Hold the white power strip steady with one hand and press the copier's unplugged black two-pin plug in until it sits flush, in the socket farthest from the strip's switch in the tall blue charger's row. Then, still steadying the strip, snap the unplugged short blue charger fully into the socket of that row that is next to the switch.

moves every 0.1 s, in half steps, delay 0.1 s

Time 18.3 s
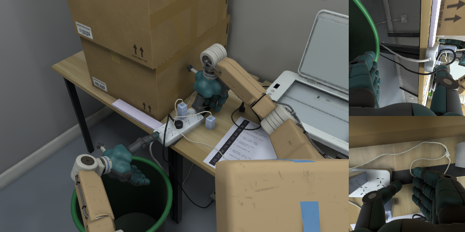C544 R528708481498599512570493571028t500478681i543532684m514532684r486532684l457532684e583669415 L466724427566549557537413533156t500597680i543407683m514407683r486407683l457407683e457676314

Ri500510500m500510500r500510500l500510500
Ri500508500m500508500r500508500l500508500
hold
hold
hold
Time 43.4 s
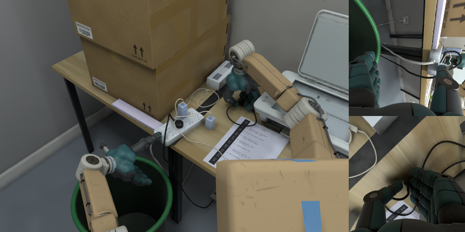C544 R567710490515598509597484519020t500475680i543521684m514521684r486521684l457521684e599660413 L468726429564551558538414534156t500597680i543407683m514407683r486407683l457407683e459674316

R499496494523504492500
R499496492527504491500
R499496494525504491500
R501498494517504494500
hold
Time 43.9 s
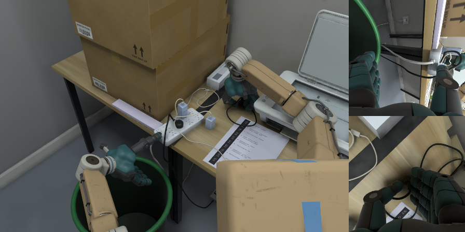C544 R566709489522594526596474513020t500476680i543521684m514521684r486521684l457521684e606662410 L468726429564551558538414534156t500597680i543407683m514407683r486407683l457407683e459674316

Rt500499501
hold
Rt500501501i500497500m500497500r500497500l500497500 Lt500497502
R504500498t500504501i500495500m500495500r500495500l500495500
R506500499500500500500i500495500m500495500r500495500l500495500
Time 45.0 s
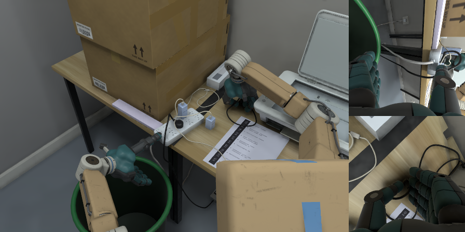C544 R566709490522593529596474511014t500477680i543516684m514516684r486516684l457516684e607662410 L468726429564551558538414534156t500596681i543407683m514407683r486407683l457407683e459674316

R496494498493496505500i500494499l500494499
R492486501487490509500
R490486503485488510500
R488488499485488512500 Lt500498501
R488492499485490512500
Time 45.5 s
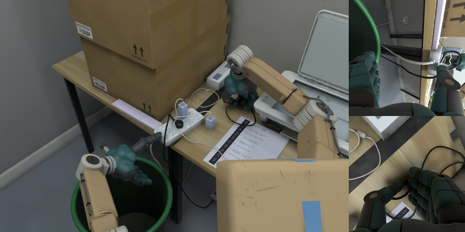C544 R564708490515597521596481520014t500476680i543516684m514516684r486516684l457516684e605659412 L468726429564551558538414534156t500596680i543407683m514407683r486407683l457407683e459674316

R490494499485490510500i500499499m500499499r500499499l500499499
R494498497t500504499i500497499m500497499r500497499l500497499
Rt500508497i500496498m500496498r500496498l500496498
R500494496t500511496i500495498m500495498r500495498l500495498 Lt500497502
hold
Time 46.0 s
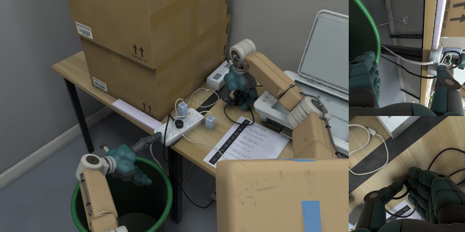C544 R562708491508599513596489527012t500477680i543514683m514514683r486514683l457514683e602659413 L468727429564551558538414534156t500597680i543407683m514407683r486407683l457407683e459674316

Rt500503499i500499500m500499500r500499500l500499500
Rt500499501
Rt500500501
hold
R500498496t500499501i500502501m500502501r500502501l500502501
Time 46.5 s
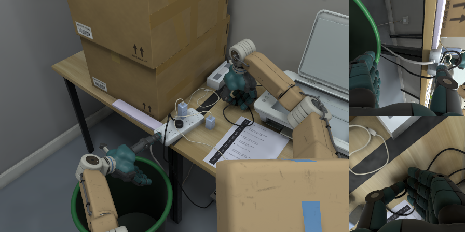C544 R562708491508599513596489527005t500482679i543513683m514513683r486513683l457513683e602659413 L468726429564551558538414534156t500596681i543407683m514407683r486407683l457407683e459674315

R498498496i500504501m500504501r500504501l500504501
R498500496t500498502i500504501m500505501r500504501l500504501 Lt500498501
R498502496r500504500
R500502498t500498501i500502500m500503500r500503500l500502500
R502504498t500498501
R504504500m500502500r500502500
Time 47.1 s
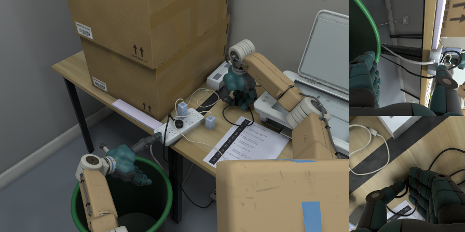C544 R561709491508599513596489527011t500480680i543517684m514517684r486517684l457517684e601659413 L468726429564551558538414534156t500596680i543407683m514407683r486407683l457407683e459674316

R506504501
R506506501r500501500
R504506500500500500500
R504506500
hold
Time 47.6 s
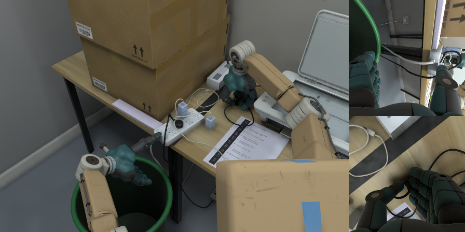C544 R562710492508599513596489527014t500479681i543518684m514518684r486518684l457518684e600660413 L468726429564551558538414534156t500596680i543407683m514407683r486407683l457407683e459674316

Rm500500499r500499500
Rm500499500
hold
Ri500499500m500501500r500500499l500499500
Rt500501500i500495500m500501500r500500499l500495500
R502500496m500500499r500500499
R502498496m500501500r500501500
R502494496i500495500m500501500r500501500l500495500
R500488498
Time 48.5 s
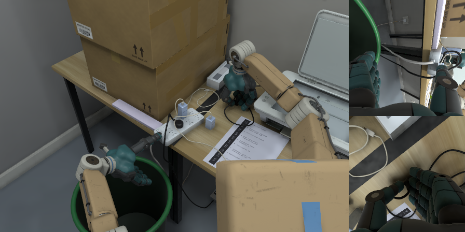C544 R562710492507599513596489527013t500478681i543517684m514517684r486517684l457517684e600660413 L468726429564551558538414534156t500596681i543407683m514407683r486407683l457407683e459674316

R496478500i500494500l500494500
R492468503
R485464506 Lt500499500
R488474503i500494499l500494499
R496486500
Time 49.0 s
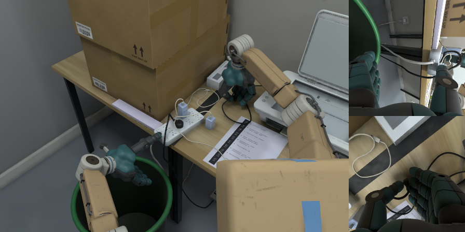C544 R559704494508599513596489527012t500478681i543516684m514516684r486516684l457516684e596658415 L468727429564551558538414534156t500597680i543407683m514407683r486407683l457407683e459674316

hold
Lt500498501
hold
R498494498500494500500
R494494501498486500500t500504498i500498499m500498499r500498499l500498499
R487492505496478500500t500507498i500497499m500497499r500497499l500497499
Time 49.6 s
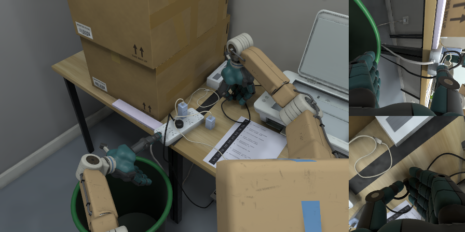C544 R559704494508599513595489529012t500478681i543516684m514516684r486516684l457516684e595658415 L468727429564551558538414534156t500597680i543407683m514407683r486407683l457407683e459674316

R483490508496472500500t500508497i500496499m500496499r500496499l500496499
R481488508496468500500
R481488510496464498500
R479488508496464498500
R477490506496464500500 Lt500497502
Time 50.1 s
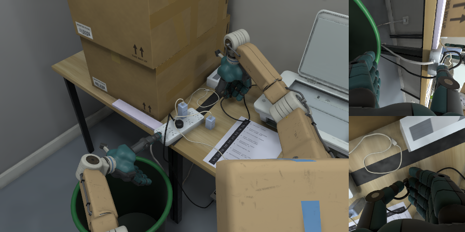C544 R554702498505599509582491557011t500479681i543515684m514515684r486515684l457515684e584656418 L468727429564551558538414534156t500597680i543407683m514407683r486407683l457407683e459674316

R479490504498464500500
R478490500498464500500
R476490497498464500500
R474488495500464500500
R475490491500464500500
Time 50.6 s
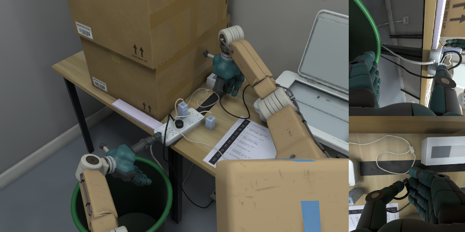C544 R547700499502600507557493582011t500479681i543515684m514515684r486515684l457515684e577654420 L468726429564551558538414534156t500596681i543407683m514407683r486407683l457407683e459674315

R475490489500464500500 Lt500498501
R475492487500464500500
R473492485500464502500 Lt500498500
R472490483498462502500
R470490481498462502500
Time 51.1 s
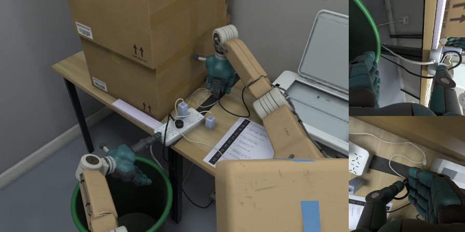C544 R540699498500600507529494596011t500479681i543515684m514515684r486515684l457515684e575655420 L468727429564551558538414534156t500596681i543407683m514407683r486407683l457407683e459674315

R464490476500464502500
R461490470500464502500
R456490457500470502500
R451490449500478504500
R457492449500488504500
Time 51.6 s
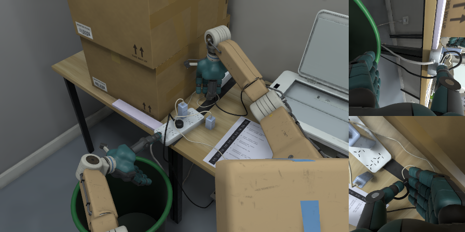C544 R529698490496600505493495600011t500479681i543515684m514515684r486515684l457515684e573659419 L468727429564551558538414534156t500596680i543407683m514407683r486407683l457407683e459674316

R464492458
R473496467498502502500
R479496474498504502500 Lt500498501
R488496483498504502500
hold
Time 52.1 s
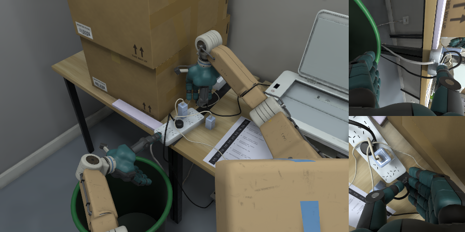C544 R520697481494600505491494599011t500479681i543515684m514515684r486515684l457515684e573662418 L468727429564551558538414534156t500596680i543407683m514407683r486407683l457407683e459674316

Lt500498502
hold
hold
R497492490502494500500
R494488483506488499500
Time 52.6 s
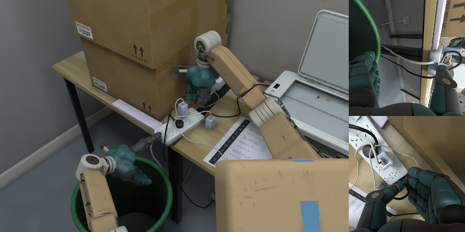C544 R520697481494600504491495599011t500479681i543515684m514515684r486515684l457515684e573662418 L468727429564551558538414534156t500596681i543407683m514407683r486407683l457407683e459674315

R490486479508490501500
R488490479
R490494481500500502500 Lt500499500
R490498483500500502500
R493496487500500502500
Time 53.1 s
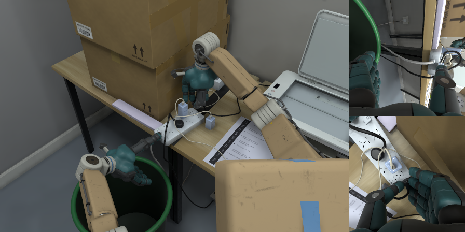C544 R517696477493599508486491599010t500479681i543515684m514515684r486515684l457515684e575664417 L468727429564551558538414534156t500596681i543407683m514407683r486407683l457407683e459674316

hold
hold
hold
R497500492500498500500
R492504485500496500500
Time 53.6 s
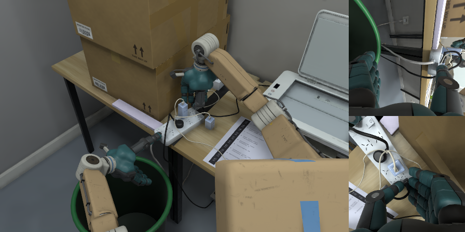C544 R516696475492599508485491599010t500479681i543515684m514515684r486515684l457515684e575665417 L468727429564551558538414534156t500596680i543407683m514407683r486407683l457407683e459674316

R492508485 L505494488
R493508489
R497512494500500498500
R498514496498502496500
R500514496498504498500 L505496488
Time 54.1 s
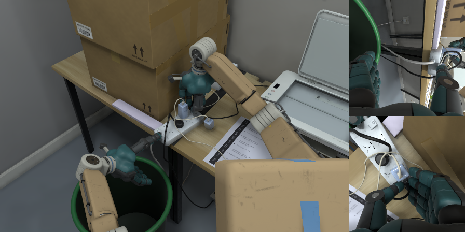C544 R514699473493600507484492598010t500479680i543515684m514515684r486515684l457515684e573668416 L468727429564551558538414534156t500596680i543407683m514407683r486407683l457407683e459674315

R500510496500506498500
R500508496 Lt500499501
R500506498500502498500
R500502498
hold
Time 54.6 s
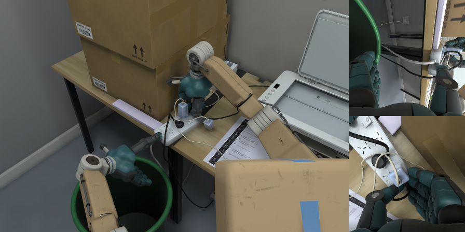C544 R514703473496600507487493599010t500479680i543515684m514515684r486515684l457515684e572669415 L468727429564551558538414534156t500597680i543407683m514407683r486407683l457407683e459675315

hold
hold
R502502498t500513496i500495498m500495498r500495498l500495498 Lt500498500
R502504498t500520491i500491496m500491496r500491496l500491496 L507494493
R502506496t500524489i500490496m500490496r500490496l500490496 L507496493
R502510498i500490496m500490496r500490496l500490496
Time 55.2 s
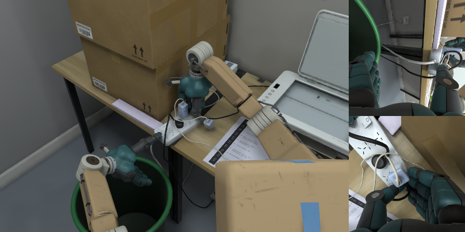C544 R514703473495600507487492599008t500481680i543514683m514515683r486514683l457514683e572669415 L468727429564551558538414534156t500596680i543407683m514407683r486407683l457407683e459673316

R502512498
R502516498
R502520498 Lt500498501
R502524498
Lt500498502
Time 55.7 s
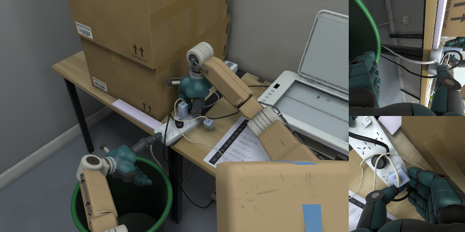C544 R514703473495600508487492599007t500481679i543514683m514514683r486514683l457514683e572670415 L468727429564551558538414534156t500597680i543407683m514407683r486407683l457407683e459673316

hold
hold
hold
R502526498
R502530498
hold
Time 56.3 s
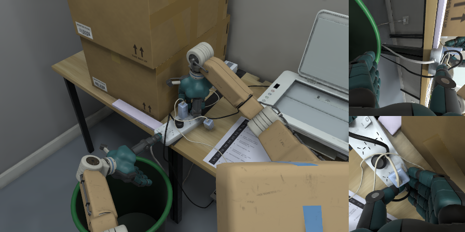C544 R514703473495600508487492599007t500481679i543514683m514514683r486514683l457514683e572670415 L468727428564551558538414534156t500596681i543407683m514407683r486407683l457407683e459672316

R502532498
Lt500498500
R502530498
R502522498
R502514498 L502496496t500499500
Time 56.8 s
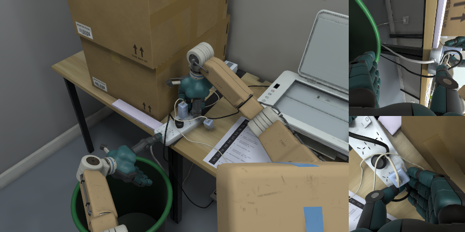C544 R514703473495600508487492599007t500481679i543514683m514514683r486514683l457514683e572670415 L469727428564551558538414534156t500596680i543407683m514407683r486407683l457407683e459672317

R502506498
R502498496
R502494496 L503492494
R502490496
hold
